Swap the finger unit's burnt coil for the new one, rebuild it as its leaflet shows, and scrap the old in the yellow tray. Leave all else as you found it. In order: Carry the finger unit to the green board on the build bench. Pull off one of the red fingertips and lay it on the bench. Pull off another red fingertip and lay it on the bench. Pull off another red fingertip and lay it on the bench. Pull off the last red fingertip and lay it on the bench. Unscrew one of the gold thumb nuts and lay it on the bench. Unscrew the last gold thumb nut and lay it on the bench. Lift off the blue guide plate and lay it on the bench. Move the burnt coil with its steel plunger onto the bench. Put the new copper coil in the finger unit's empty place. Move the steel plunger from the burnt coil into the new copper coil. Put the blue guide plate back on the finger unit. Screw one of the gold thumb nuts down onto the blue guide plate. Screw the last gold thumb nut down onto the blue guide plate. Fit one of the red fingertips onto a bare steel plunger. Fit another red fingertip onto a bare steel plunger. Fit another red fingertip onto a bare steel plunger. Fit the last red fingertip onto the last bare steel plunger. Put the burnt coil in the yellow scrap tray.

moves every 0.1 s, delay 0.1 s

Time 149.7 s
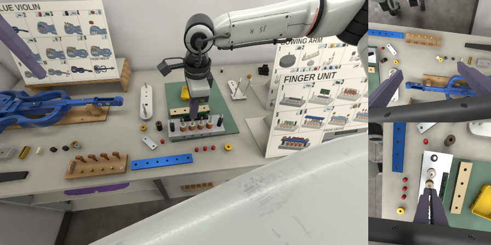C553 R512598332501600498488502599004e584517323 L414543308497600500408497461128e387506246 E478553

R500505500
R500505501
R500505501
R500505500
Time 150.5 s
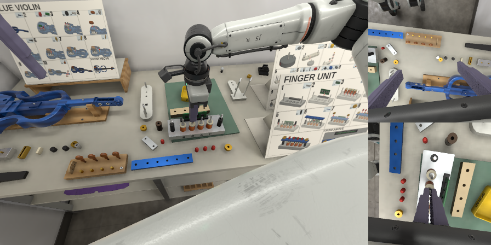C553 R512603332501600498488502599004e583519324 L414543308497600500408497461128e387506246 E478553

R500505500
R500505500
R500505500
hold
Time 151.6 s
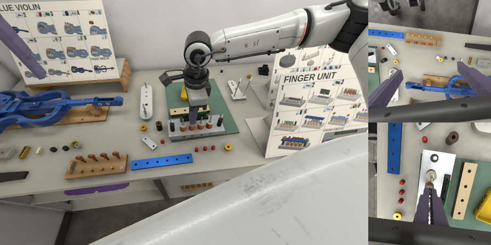C553 R512606333501600498488502599013e583520324 L414543308497600500408497461128e387506246 E478553

hold
hold
R500495500
R500485500
R498478498500500500526
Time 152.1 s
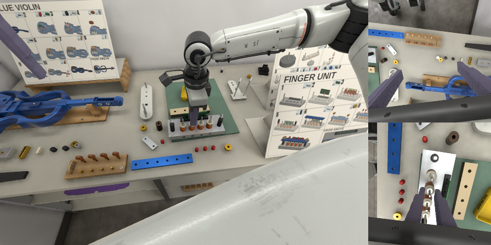C553 R512605332501600498488502599022e583520324 L414543308497600500408497461128e387506246 E478553

R495475495e497486498
R487481484e490485500
R475493471
R467505462
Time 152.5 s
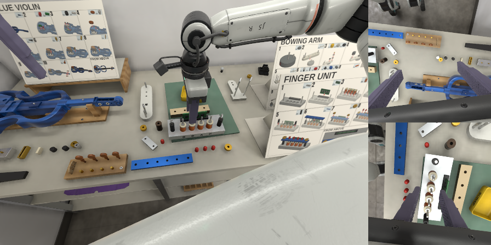C553 R509596329501600498488502599048e581515323 L414543308497600500408497461128e387506246 E478553

R466513459
R467520460
R469527463
R473533469
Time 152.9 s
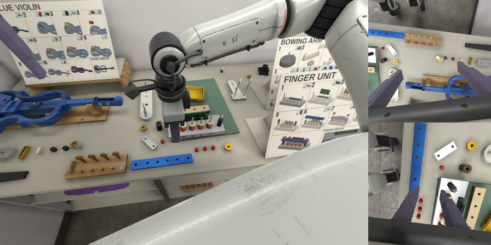C553 R495601312502600499488501599048e565515327 L414543308497600500408497461128e387506246 E478553

R478540475
R485538483e475518500
R493530492
R497518498
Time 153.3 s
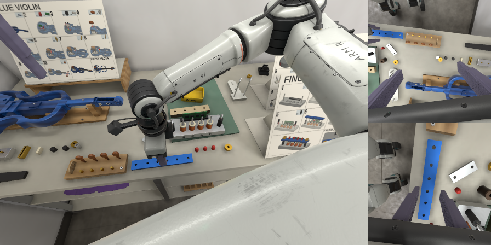C553 R485617301502600498488502599048e549523327 L414543308497600500408497461128e387506246 E478553

R499508499
hold
hold
hold
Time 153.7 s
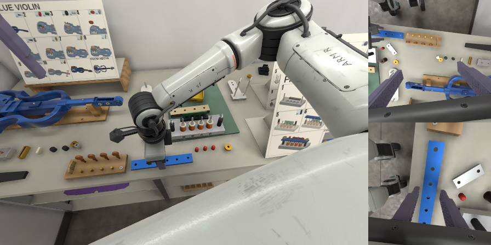C553 R484621300501600498488502599048e547525327 L414543308497600500408497461128e387506246 E478553

R500504500
R500509499500501500500
R500510499
R500507500
hold
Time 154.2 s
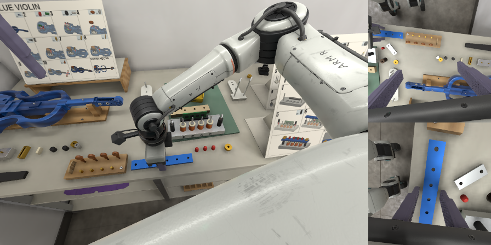C553 R484624300501600498489502599048e547527327 L414543308497600500408497461128e387506246 E478553

hold
R500500500500500500481
hold
hold
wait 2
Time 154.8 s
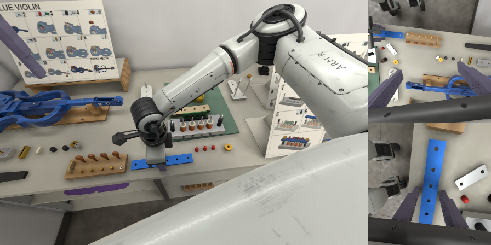C553 R484625300501600498489502599044e547528327 L414543308497600500408497461128e387506246 E478553

hold
hold
R500500500500500500493
R500500500500500500504
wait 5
R500491500
R501480501
R505467506
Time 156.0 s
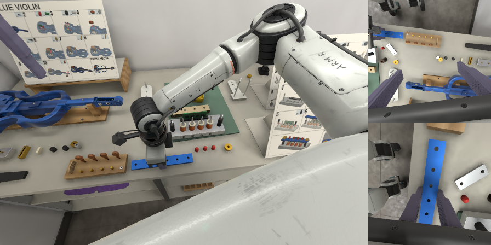C553 R484624300501600498489502599033e547527327 L414543308497600500408497461128e387506246 E478553

R511458511
R519458519
R526464526
R530471531
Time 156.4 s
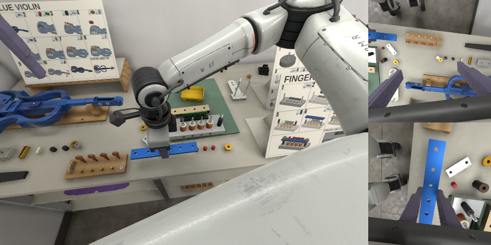C553 R489608305501600499489501599033e557518327 L414543308497600500408497461128e387506246 E478553

R532476534500500500500e542489494
R534481535e541491492
R535486536
R534493535
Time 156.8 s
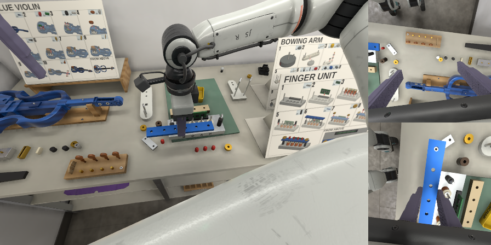C553 R503597319500600498489502599033e576514325 L414543308497600500408497461128e387506246 E478553

R532499532
R521506521
R509511509
R502508503
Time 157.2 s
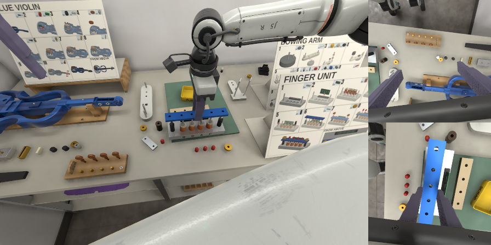C553 R516596332500600498489502599033e588516321 L414543308497600500408497461128e386506246 E478553

hold
hold
hold
R499500500
R499501500
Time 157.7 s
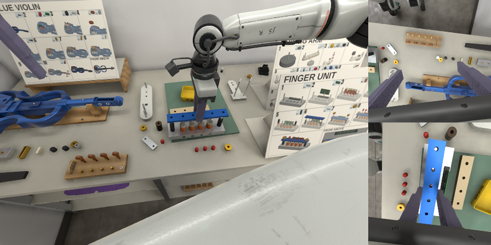C553 R516598333501600498489502599033e588517322 L414543308497600500408497461128e387506246 E478553

R500503500
R500505499
R500505499
R500505500
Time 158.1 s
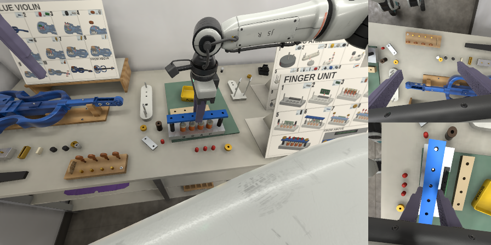C553 R516600333501600498489502599033e588518322 L414543308497600500408497461128e387506246 E478553

R500505500
R500505500
R499505500
R499505500
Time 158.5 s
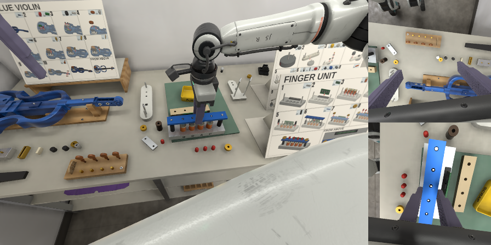C553 R516602333501600498489502599033e588519322 L414543308497600500408497461128e387506246 E478553

R500505500
R500505500
R500499500
hold
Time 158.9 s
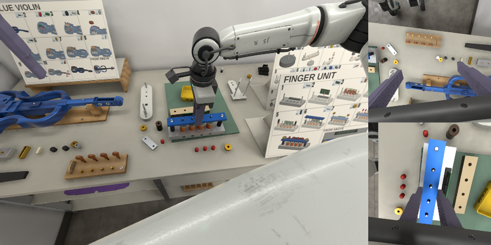C553 R516604333501600499489501599033e587520323 L414543308497600500408497461128e387506246 E478553

hold
hold
hold
R500500500
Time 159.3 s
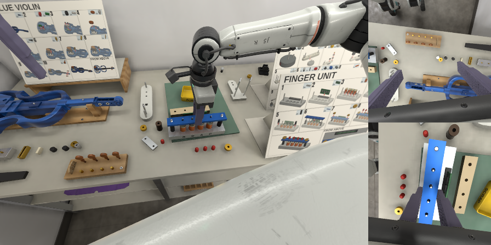C553 R516604333501600498489502599033e587519323 L414543308497600500408497461128e387506246 E478553

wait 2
R500501500
R501501500
hold
R501501499
hold
R500501500
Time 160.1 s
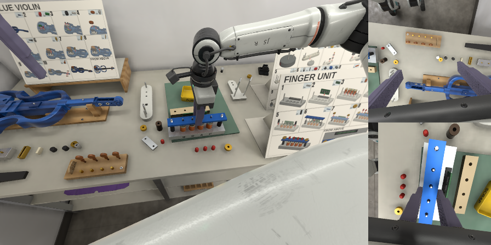C553 R516604333501600498489502599033e587520322 L414543308497600500408497461128e387506246 E478553

R500503500
R500504500
R500504500
hold
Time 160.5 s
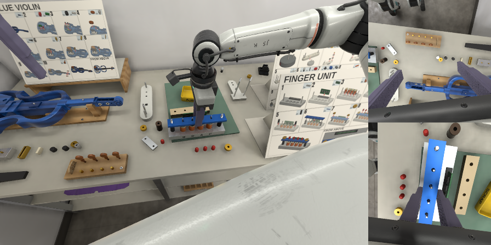C553 R516606333501600498489502599033e587520323 L414543308497600500408497461128e387506246 E478553

hold
R500501500500500500514
R500502500500500500512
hold
hold
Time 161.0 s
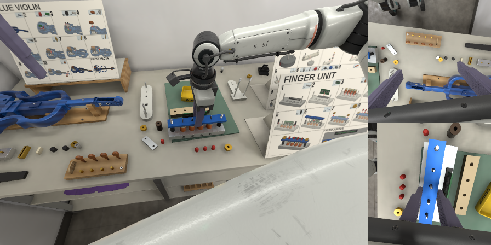C553 R516606333501600498489502599035e587521323 L414543308497600500408497461128e387506246 E478553

hold
R500494500
R500485500500500500495
R499479500500499500500
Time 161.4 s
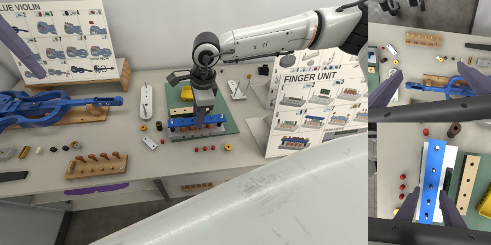C553 R516605333501600498489502599045e587520323 L414543308497600500408497461128e387506246 E478553

R498478501500498500500
R492482501500494500500
R483488501499488500500
R472493502500483499500
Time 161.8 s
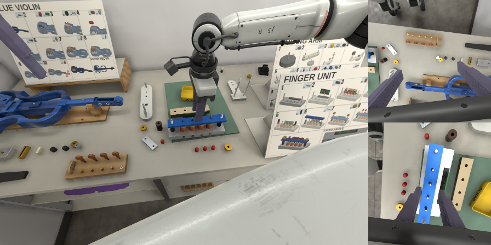C553 R515597333500600499484501599040e587517322 L414543308497600500408497461128e387506246 E478553

R462496503500482500500
R454500503500482500500e456498509
R450504503500482500500e451501507
R448508503500483500500e449505504
